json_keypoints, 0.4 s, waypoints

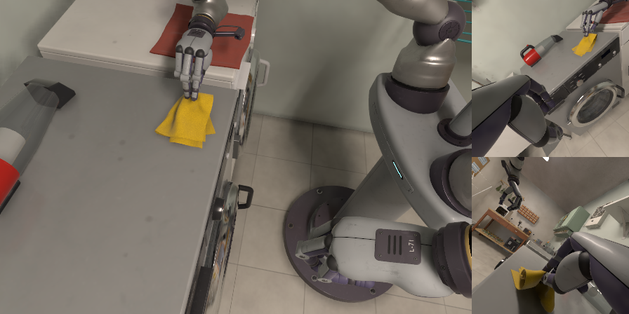R 634 -67 59, 20 67 -71, 20 68 70, 0, tips 17 41 137, 23 56 138, 6 52 136, -11 28 70. L 434 349 147, 0 -1 -100, -93 37 -1, 40, tips 17 -23 137, 25 -80 138, 6 -80 138, -11 -31 88. Camera 607 453 574, -9 -55 -83, -100 8 5
{"right": {"points": [610.6, -147.8, 144.4, 632.4, -73.8, 51.9, 636.4, -60.1, 66.0], "thumb": [17.4, 41.0, 136.8], "index": [22.8, 56.2, 138.4], "middle": [5.5, 51.8, 135.9], "ring": [-11.0, 27.7, 70.5]}, "left": {"points": [433.7, 349.4, 267.4, 406.1, 360.1, 147.3, 462.1, 337.5, 147.6], "thumb": [16.6, -23.0, 136.9], "index": [25.1, -79.8, 137.9], "middle": [5.5, -80.1, 137.6], "ring": [-10.9, -30.5, 87.8]}}

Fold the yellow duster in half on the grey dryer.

{"right": {"points": [610.0, -149.2, 134.4, 625.5, -95.7, 27.7, 630.3, -79.5, 38.4], "thumb": [20.4, 68.0, 124.8], "index": [21.8, 43.2, 132.4], "middle": [5.5, 46.8, 130.9], "ring": [-11.0, 27.7, 74.5]}, "left": {"points": [433.7, 349.4, 267.4, 406.0, 360.2, 147.2, 462.2, 337.5, 147.5], "thumb": [16.6, -22.4, 136.3], "index": [25.0, -79.8, 138.0], "middle": [5.5, -80.0, 137.4], "ring": [-10.9, -30.5, 87.9]}}
